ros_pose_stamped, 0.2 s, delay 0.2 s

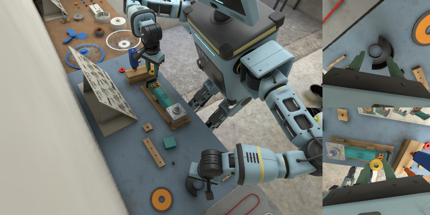R 381 -74 205, 0 0 -100, 50 -86 0, 36. L 380 457 50, 0 0 -100, 79 -62 0, 64. Base. Camera 633 588 861, -25 -54 -81, -92 39 3
right_pose: {position: {x: 0.3808, y: -0.0735, z: 0.2050}, orientation: {x: -0.965, y: -0.261, z: 0.002, w: 0.000}}
right_gripper: {position: 0.0363}
left_pose: {position: {x: 0.3801, y: 0.4569, z: 0.0501}, orientation: {x: -0.899, y: -0.438, z: -0.001, w: 0.000}}
left_gripper: {position: 0.0636}
base: {forward: 0.0000, left: 0.0000, turn_left: 0.000}

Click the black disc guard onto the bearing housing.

right_pose: {position: {x: 0.3807, y: -0.0725, z: 0.2039}, orientation: {x: -0.965, y: -0.261, z: 0.002, w: 0.001}}
right_gripper: {position: 0.0265}
left_pose: {position: {x: 0.3795, y: 0.4577, z: 0.0481}, orientation: {x: -0.899, y: -0.438, z: -0.001, w: 0.000}}
